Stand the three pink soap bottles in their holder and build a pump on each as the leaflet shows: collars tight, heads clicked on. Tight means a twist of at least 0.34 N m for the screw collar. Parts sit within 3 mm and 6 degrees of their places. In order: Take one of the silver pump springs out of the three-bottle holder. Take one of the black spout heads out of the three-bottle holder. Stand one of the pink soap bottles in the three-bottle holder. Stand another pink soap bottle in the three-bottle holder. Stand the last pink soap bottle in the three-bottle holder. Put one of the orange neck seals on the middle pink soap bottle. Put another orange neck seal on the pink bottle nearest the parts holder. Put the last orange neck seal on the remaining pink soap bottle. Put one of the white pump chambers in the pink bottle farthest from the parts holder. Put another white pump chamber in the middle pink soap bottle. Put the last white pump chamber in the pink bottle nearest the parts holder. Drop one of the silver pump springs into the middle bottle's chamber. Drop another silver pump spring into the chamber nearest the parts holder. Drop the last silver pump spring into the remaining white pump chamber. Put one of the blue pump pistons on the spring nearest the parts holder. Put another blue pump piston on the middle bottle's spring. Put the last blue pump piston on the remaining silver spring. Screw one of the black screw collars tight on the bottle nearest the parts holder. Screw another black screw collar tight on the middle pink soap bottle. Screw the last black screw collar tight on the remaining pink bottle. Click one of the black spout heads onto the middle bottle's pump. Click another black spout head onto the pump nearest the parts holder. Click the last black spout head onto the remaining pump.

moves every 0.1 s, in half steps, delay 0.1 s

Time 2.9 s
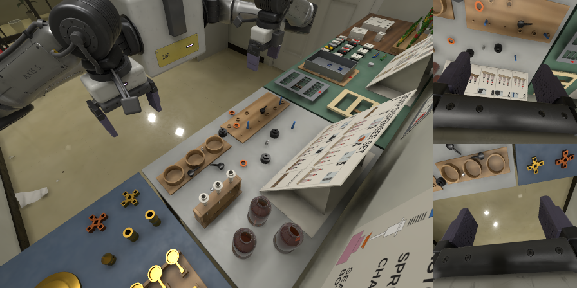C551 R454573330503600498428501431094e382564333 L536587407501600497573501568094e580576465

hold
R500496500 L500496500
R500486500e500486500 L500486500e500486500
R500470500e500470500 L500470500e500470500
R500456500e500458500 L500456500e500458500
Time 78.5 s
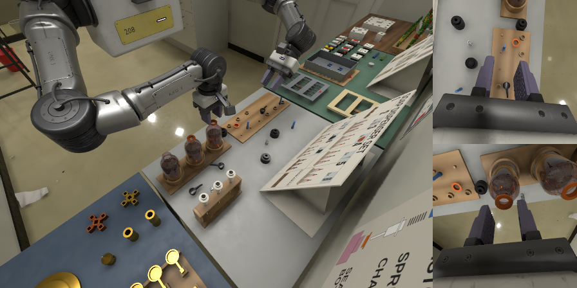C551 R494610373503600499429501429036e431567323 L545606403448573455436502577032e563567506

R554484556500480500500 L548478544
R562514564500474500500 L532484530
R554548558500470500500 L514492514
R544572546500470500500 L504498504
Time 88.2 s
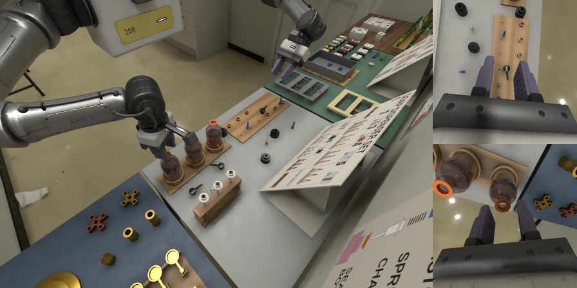C551 R463608332504600500472501404035e386557311 L552602410448573455436502577032e563564512

R564494426
R569502420
R569504420e560494502
R569502420
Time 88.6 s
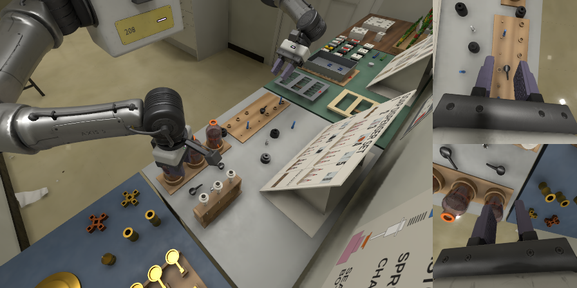C551 R477607316502600501472501404031e398556311 L552602410448573455436502577032e563564512

R564504424
R544520448
R520534476
R504528494
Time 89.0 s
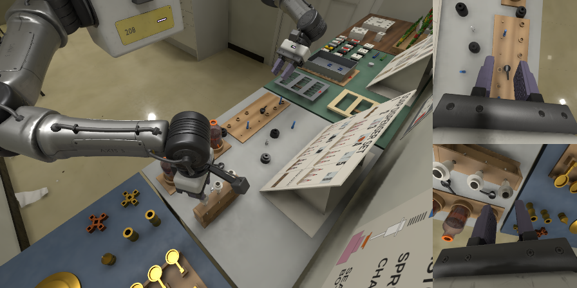C551 R487612305502600500472501404031e408558313 L552602410448573455436502577032e563564512

hold
hold
hold
R502516500500500498500
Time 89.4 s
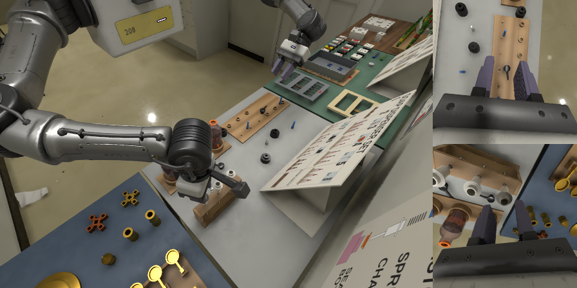C551 R487612305503600500472501404031e408558313 L552602410448573455436502577032e563564512

R502530500
R502532500
R500524500
R500512500
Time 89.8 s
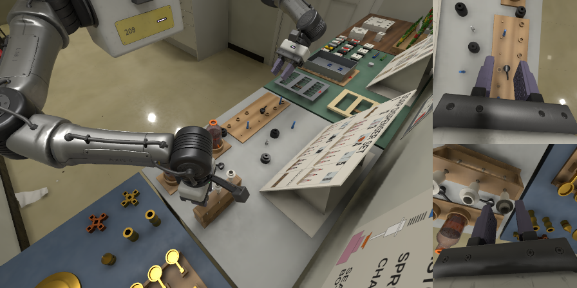C551 R487618305504600500472501404031e409561314 L552602410448573455436502577032e563564512

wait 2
R500500500500500500495
hold
R500500500
hold
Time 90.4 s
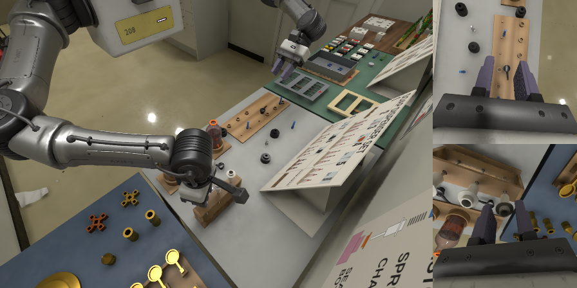C551 R487619305504600500472501404026e409561314 L552602410448573455436502577032e563564512

R500500500500500500495
hold
R500500500500500500495
hold
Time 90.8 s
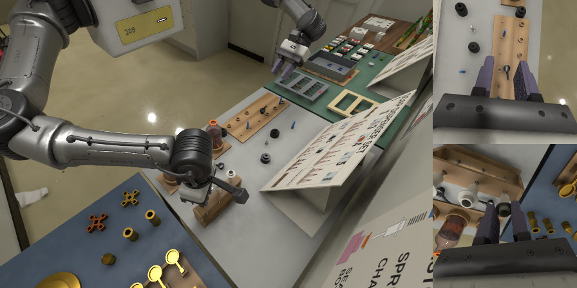C551 R487619305504600500472501404016e409561314 L552602410448573455436502577032e563564512

R500500500500500500495
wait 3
R500500500500500500496
R500500500500500500505
hold
hold
R500476500
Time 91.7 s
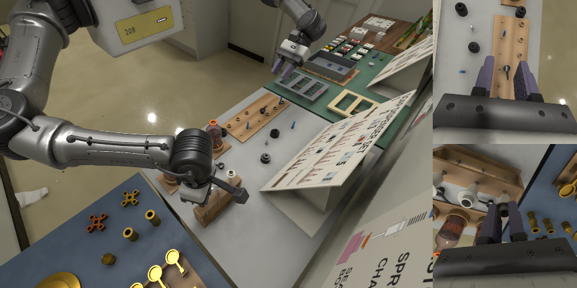C551 R487619305504600500472501404014e409561314 L552602410448573455436502577032e563564512

R500450500
R502432498e494464494
R500428500e496462494
R500426502e500458494
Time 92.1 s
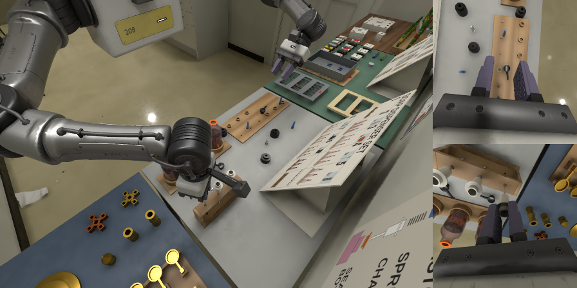C551 R488608304504600500472501404014e408555312 L552602410448573455436502577032e563564512

R496428504e494466496
R484432516e484468494
R470438534
R450452556
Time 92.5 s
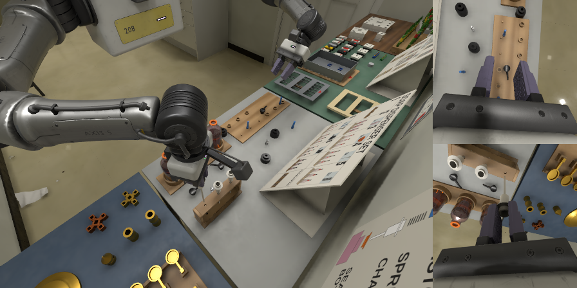C551 R485593307504600500472501404014e404548311 L552602410448573455436502577032e563565512

R434460574
R427472582
R427472582
R427470582
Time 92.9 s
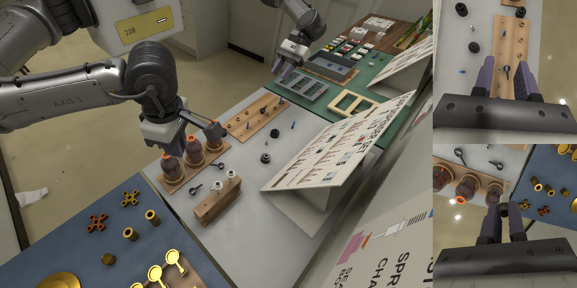C551 R472585322504600499472500404014e391546310 L552602410448573455436502577032e563565512

R430474576e450480500
R448494558e464488502
R470514534e480504502
R488516516
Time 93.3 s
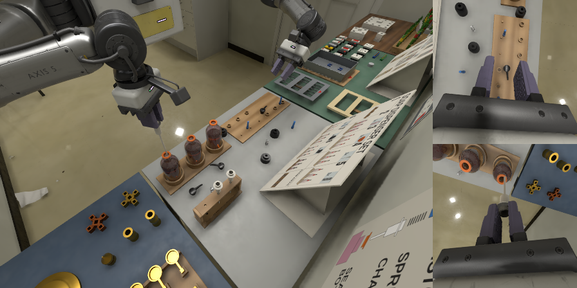C551 R459582337504600500472501404014e383544310 L552602410448573455436502577032e563565512

hold
hold
hold
R500514502
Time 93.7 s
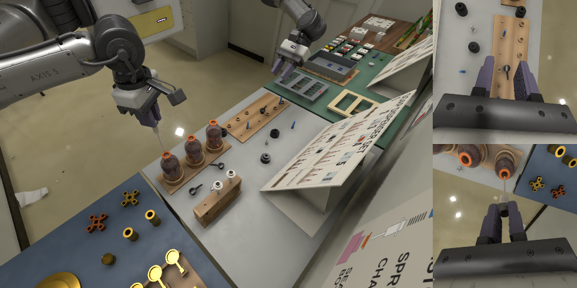C551 R458583337504600500472501404014e383545310 L552602410448573455436502577032e563564512

R500530502498500498500
R498544502
R498552502
R498564500
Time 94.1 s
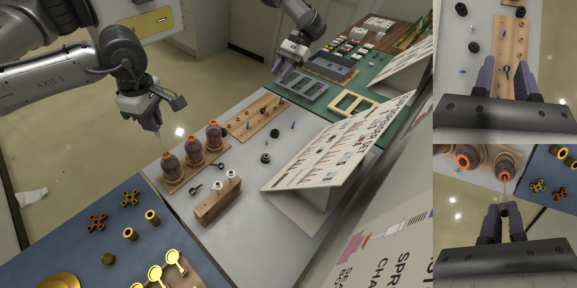C551 R458591338504600499472500404014e382549310 L552602410448573455436502577032e563564512

R500572500
R500568502
R500554502
R498530500
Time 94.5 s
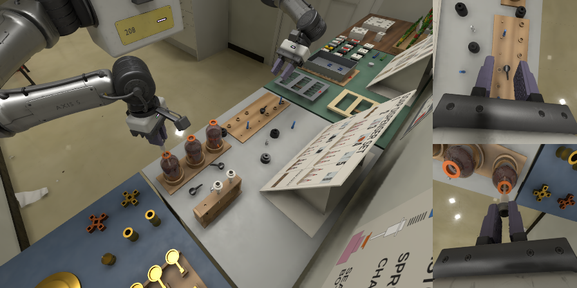C551 R458605338504600499472501404014e382556311 L552602410448573455436502577032e563564512

hold
hold
R500500500
R502502500
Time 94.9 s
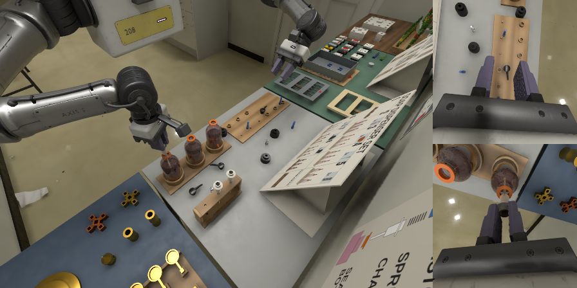C551 R458606338504600499472500404014e382556311 L552602410448573455436502577032e563564512

R502504500500500496500
R502506498498500494500
R500508498
R500510500500500498500
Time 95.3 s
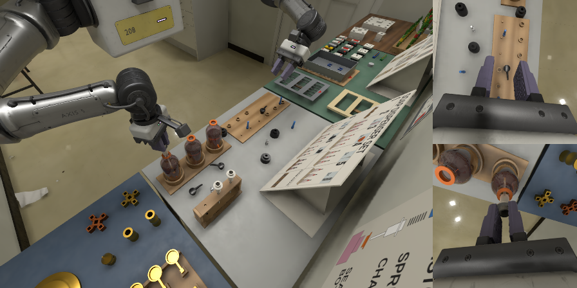C551 R458608338507600498472500404014e381557311 L552602410448573455436502577032e563564512

R502510500
R500510500
R500510500
R500512500
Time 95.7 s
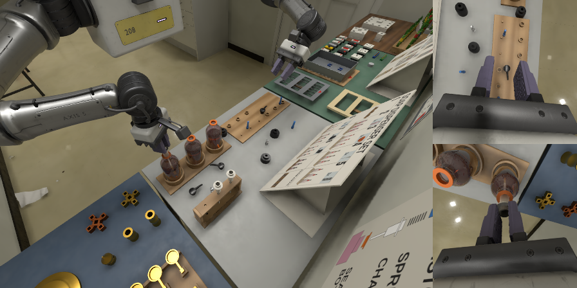C551 R458610337508600499472501404014e381558312 L552602410448573455436502577032e563564512

R500512500
R500510500
R500510500
R500510500
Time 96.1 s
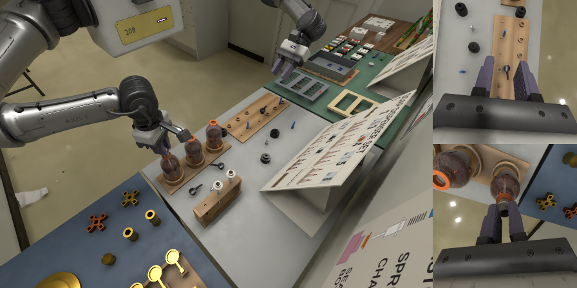C551 R458613338508600499472501404014e381559312 L552602410448573455436502577032e563564512

R500510500
R500510500
R500512500
R500512500
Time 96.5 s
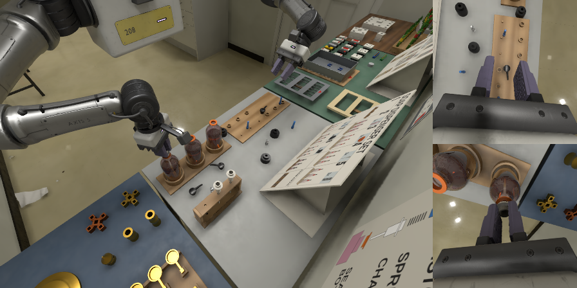C551 R458615338508600499472501404014e381560312 L552602410448573455436502577032e563564512

R500510500
R500508500
R500506500
R500500500
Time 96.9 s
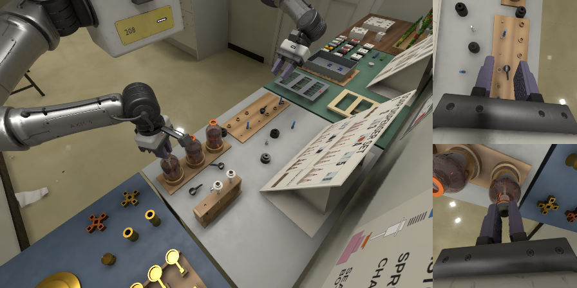C551 R458616337508600499472501404014e381561312 L552602410448573455436502577032e563564512

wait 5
R500500500500500500514
R500500500500500500510
hold
hold
hold
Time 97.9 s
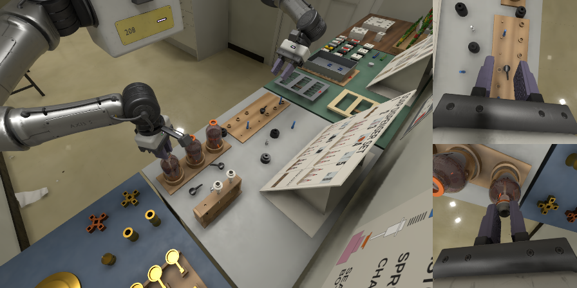C551 R458616337508600499472501404024e381561312 L552602410448573455436502577032e563564512

hold
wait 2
R500476502
R504452500500500500507
R526448484
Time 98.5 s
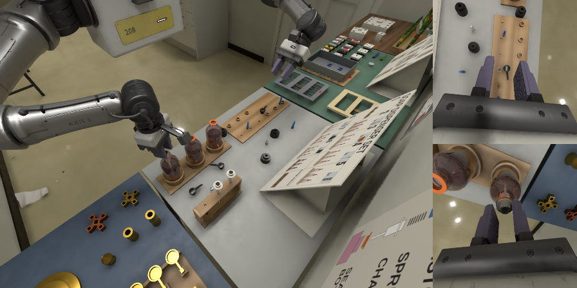C551 R458611338508600499472501404024e381559312 L552602410448573455436502577032e563564512

R552460464500500502500
R576480452
R588496445502500504500
R592508443e588502505
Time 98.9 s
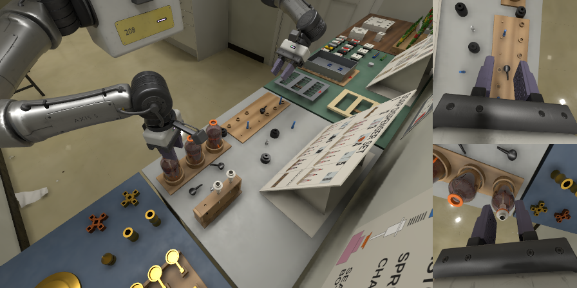C551 R473606328506600499472501404031e393557311 L552602410448573455436502577032e563564512

R594510441500500502500e590500509
R592510441500500502500e590498513
R586512445500500502500
R560524462
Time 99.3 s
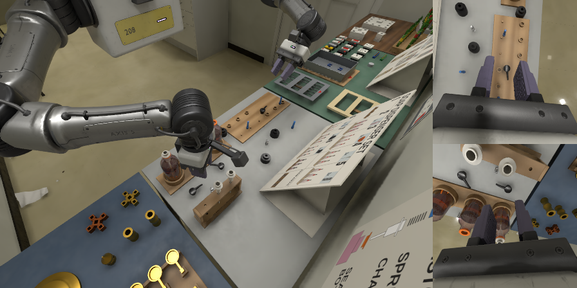C551 R492608316504600501472502404031e412557314 L552602410448573455436502577032e563564512

R530536482
R508530494498500500500
hold
hold
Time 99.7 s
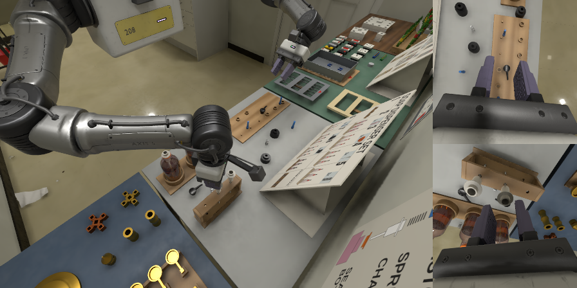C551 R496613314503600500472501404031e416560315 L552602410448573455436502577032e563564512

hold
R500514500
R500528500
R500530500
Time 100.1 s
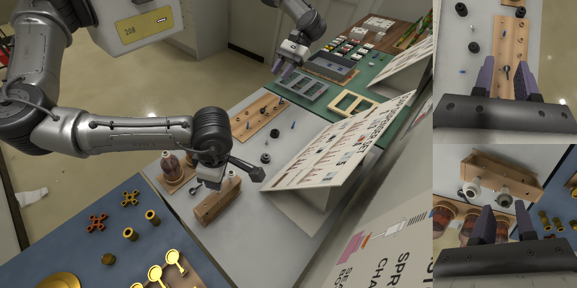C551 R496616313503600500472501404031e417561316 L552602410448573455436502577032e563564512

R500522498
R500512498
hold
hold
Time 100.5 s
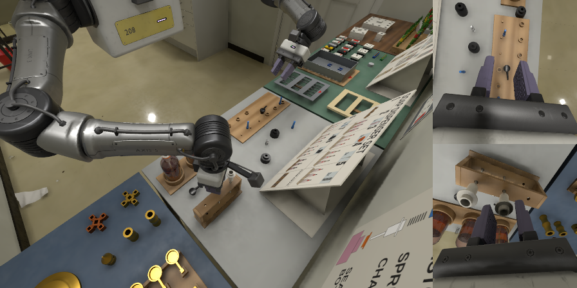C551 R496619313503600500472501404031e417563316 L552602410448573455436502577032e563564512

R500500500500500500495
hold
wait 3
R500500500500500500495
hold
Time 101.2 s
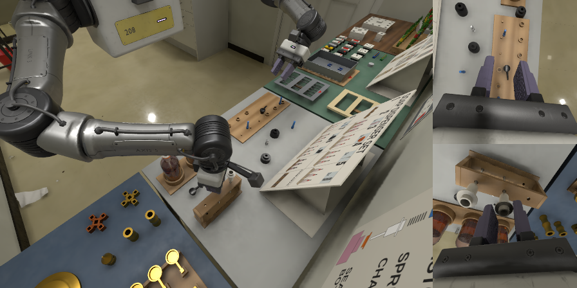C551 R496619313503600500472501404022e417563316 L552602410448573455436502577032e563564512

R500500500500500500495
hold
R500500500500500500495
hold
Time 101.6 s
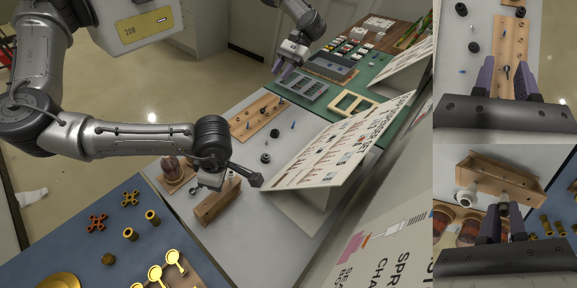C551 R496619313503600500472501404014e417563316 L552602410448573455436502577032e563564512

hold
hold
R500500500500500500496
R500500500500500500505
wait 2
R500478502
R500456502
R500440498
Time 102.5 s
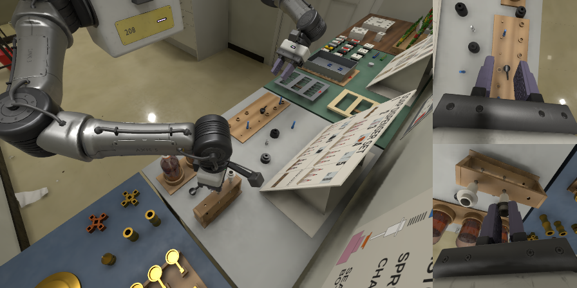C551 R496616314504600500472501404014e416561315 L552602410448573455436502577032e563564512

R500436498
R500432500e500462494
R500432502e500458494
R498434508
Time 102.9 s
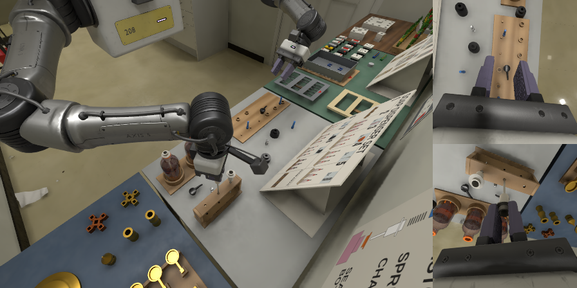C551 R496602313504600500472501404014e416553314 L552602410448573455436502577032e563564512

R490438520
R478448544
R466460566
R457468580
